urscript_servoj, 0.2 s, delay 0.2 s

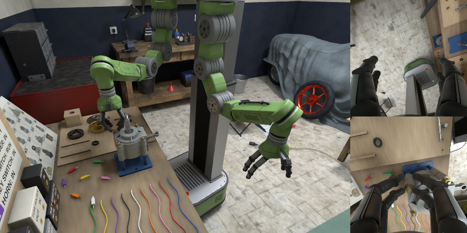R joints -33 22 44 47 122 146 -7, 520 93 162, -1 1 -100, -95 31 1, 16, tips 19 -16 147, 18 16 147, -18 16 146, -18 -16 147. L joints 85 -9 36 88 64 -152 127, 114 573 70, 0 0 -100, 85 -53 0, 126, tips 18 74 147, 18 -74 147, -18 -74 147, -18 74 147. Torso joints 722. Base. Camera 693 832 645, -47 -71 -52, -83 55 -1
servoj([-0.5778, 0.3760, 0.7612, 0.8154, 2.1268, 2.5536, -0.1249]) # right
rq_move(223) # right
set_thumb([0.019, -0.016, 0.147]) # right
set_index([0.018, 0.016, 0.147]) # right
set_middle([-0.018, 0.016, 0.146]) # right
set_ring([-0.018, -0.016, 0.147]) # right
servoj([1.4857, -0.1567, 0.6237, 1.5329, 1.1111, -2.6514, 2.2118]) # left
rq_move(0) # left
set_thumb([0.018, 0.074, 0.147]) # left
set_index([0.018, -0.074, 0.147]) # left
set_middle([-0.018, -0.074, 0.147]) # left
set_ring([-0.018, 0.074, 0.147]) # left
set_torso([0.722])
set_base([0.000, 0.000, 0.0000])

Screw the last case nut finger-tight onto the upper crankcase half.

servoj([-0.5693, 0.4077, 0.8387, 0.6388, 2.2242, 2.4118, -0.8975]) # right
set_middle([-0.018, 0.017, 0.147]) # right
set_ring([-0.018, -0.017, 0.147]) # right
set_base([0.000, 0.000, -0.0002])
